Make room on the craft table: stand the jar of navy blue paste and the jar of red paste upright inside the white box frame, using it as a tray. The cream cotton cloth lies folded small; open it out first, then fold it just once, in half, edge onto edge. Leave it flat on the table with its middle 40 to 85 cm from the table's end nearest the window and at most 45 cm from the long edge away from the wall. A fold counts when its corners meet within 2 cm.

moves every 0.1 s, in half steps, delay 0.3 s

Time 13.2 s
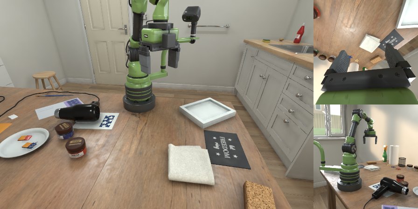C529 R508536371500600500580500560094

hold
R481512495
R452534489
R422554481
R403568478
R393574475
R388578475
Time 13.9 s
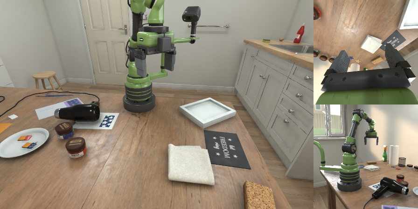C529 R501541369500600500580500560094

R385578474
R385578474498500501497
R385578474
R387578473
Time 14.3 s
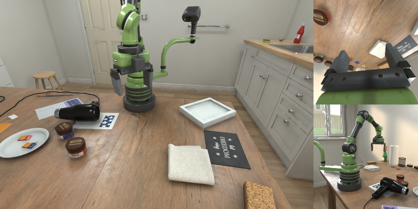C529 R483554364501600500580499560094

R387578473501500502500
R387578473
R385578474
R387580473499500503503
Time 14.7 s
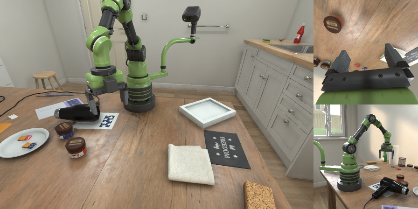C529 R463567360501600500580499560091

R398576476
R414566481498500501496
R439546487498500501500
R467526491
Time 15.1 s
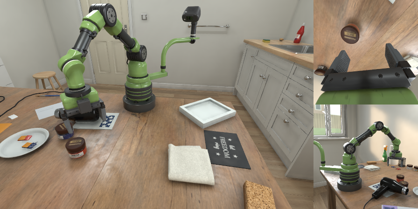C529 R444581355501600501580499560094

hold
hold
hold
hold
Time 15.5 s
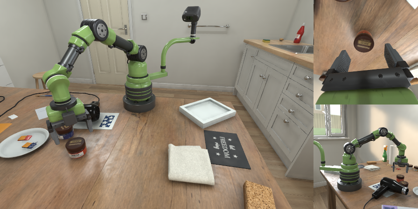C529 R437587354501600500580499560090

hold
R498518501
R497540499
R496558500
R497564499
R496564500
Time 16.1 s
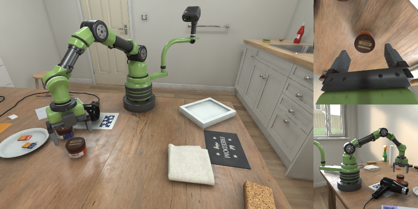C529 R436590353500600500580500560090

R497558499
R497540499
hold
hold
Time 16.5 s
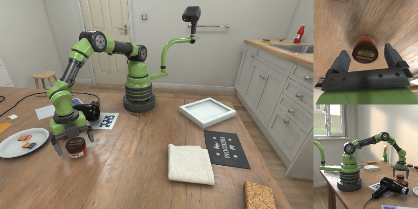C529 R436601353500600500580500560090

R500500500500500500460
R500500500500500500460
R500500500500500500460
R500500500500500500460
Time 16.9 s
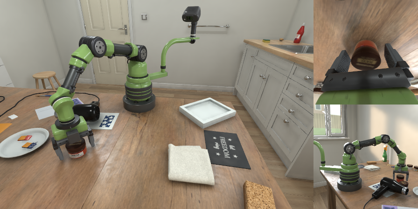C529 R436603353500600500580500560090

R500500500500500500490
R500500500500500500490
R500496500500500500490
R500480500
R500456500
R500434500
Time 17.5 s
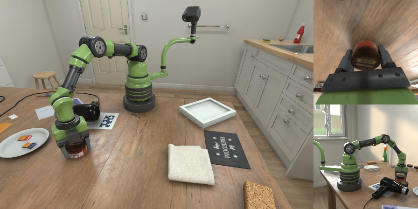C529 R436603353500600500580500560061

R500420500
R500420500
R500430500
R500456500
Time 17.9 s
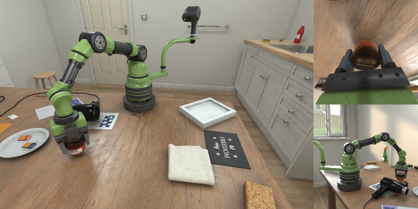C529 R436595353500600500580500560061

hold
hold
R500498500
hold
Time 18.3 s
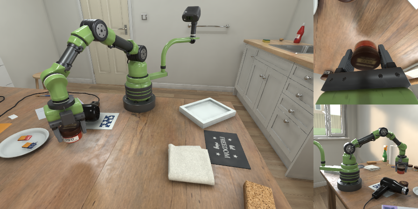C529 R436585353500600500580500560061

hold
R533496509500498500500
R568494521500496500500
R603490530500494500500
R623488537500494500500
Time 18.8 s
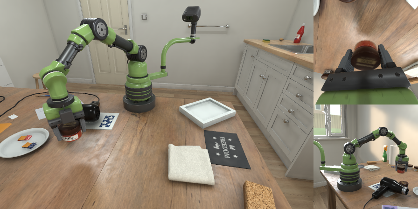C529 R437584354500600500580500560061

R634488539500494500500
R638488542502494499500
R639488544502492499500
R639488544501492497500
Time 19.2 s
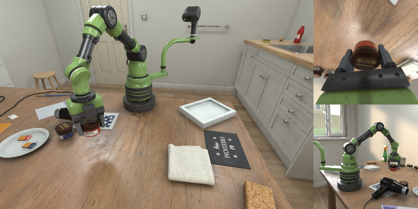C529 R456582359499600499578501563061

R640488545501492497500
R637490547501492497500
R637490552502492499500
R635492556502492499500
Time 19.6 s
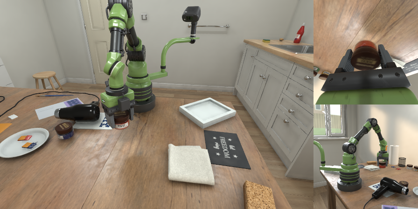C529 R480580367499600500575501566061

R633494561501492497500
R632498564501492497500
R630500568501492497500
R626502572502492499500
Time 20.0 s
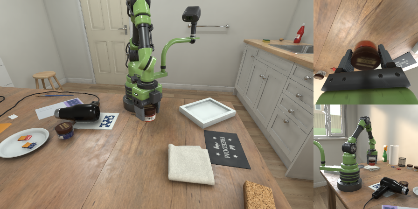C529 R503579376499600500572501570061

R624504578502492499500
R622504582502492499500
R620506585501492497500
R618508586501492497500
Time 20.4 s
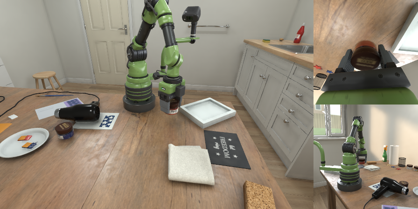C529 R525579389499600500569501573061

R616514587501492497500
R612522585502492499500
R592540569502492499500
R566558549
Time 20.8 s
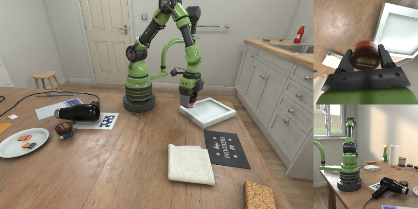C529 R545581403500600499565501576061

R537572527
R516576511
R506564503
R503546501
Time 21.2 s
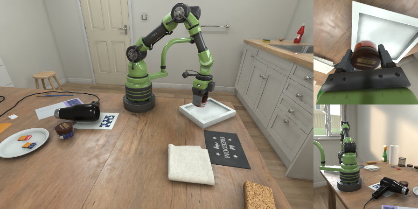C529 R557589413500600500562500578061

R500526500
hold
hold
hold
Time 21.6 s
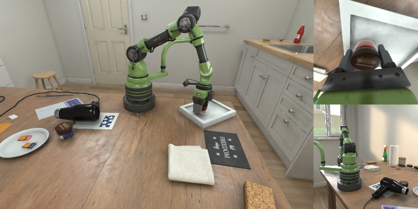C529 R558599413500600500562500578061

R500500500500500500517
hold
hold
hold
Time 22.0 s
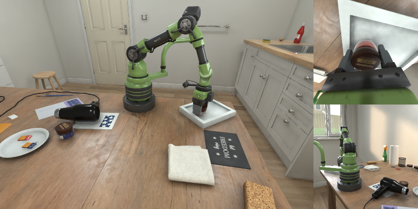C529 R558599413500600500562500578064

R500496500
R500472500
R499442498
R494406494
R482390485502500503500
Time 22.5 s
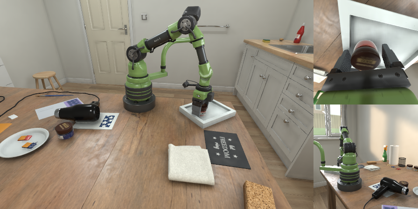C529 R558599413500600500562500578078

R453408463504500507500
R422440439509500511500
R399472422510500513500
R389488414511500515500
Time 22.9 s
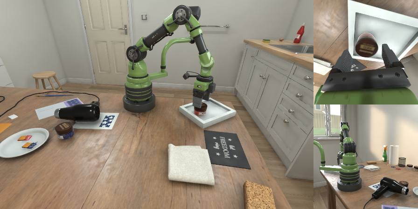C529 R556583412500600501562500578078

R385496414511500515500
R380498417512500516500
R376500422512500516500
R372500429512502516500
